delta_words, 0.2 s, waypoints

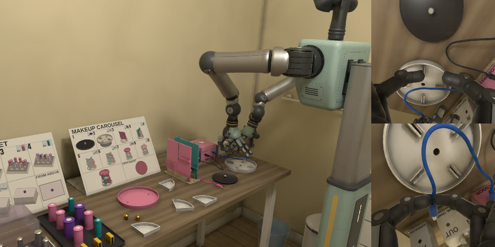R 356 634 1782, -29 96 -6, -88 -28 -39, 1, tips 0 -12 129, 23 87 140, 0 7 131, -23 87 140. L 265 596 1623, 3 100 2, -89 2 46, 23, tips 0 21 129, 23 -101 130, 0 -19 130, -23 -103 129. Base. Camera 1492, 2 27 96, 100 -6 0

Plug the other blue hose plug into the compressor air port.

R left 35 down 5 near 8 ccw 11 tipleft 2 close 1t500504498i500500500m500493496r500500500 L left 11 down 9 near 32 cw 18t500500501i500498499m500499500r500500500 B500500500
